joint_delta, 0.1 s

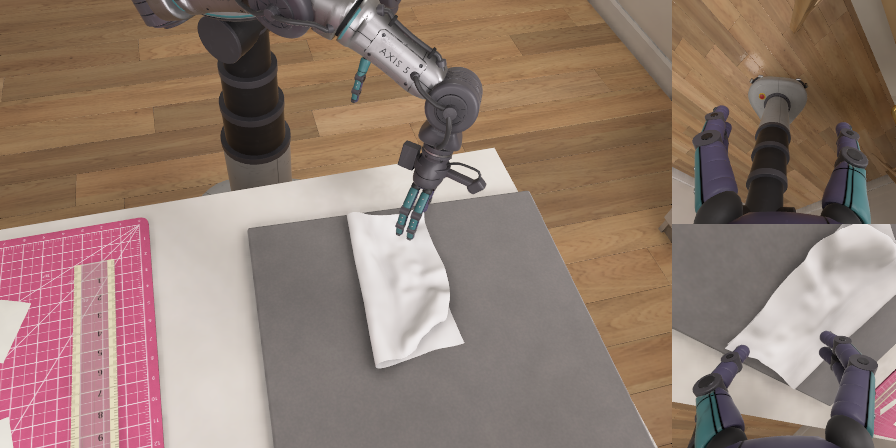R joints 116 3 7 52 -28 -66 101, 461 -235 905, 3 -32 -95, 3 -95 32, 58, tips 0 -35 96, 8 34 97, -8 35 97. L joints 112 6 71 102 110 70 -1, 275 -24 902, 0 0 -100, 0 -100 0, 83, tips 0 50 96, 8 -49 97, -8 -49 97. Torso joints 275. Camera 583 -679 1510, -28 51 -82, 85 52 3

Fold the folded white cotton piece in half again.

R505524498499519496519482t500507500i500489500m500489500
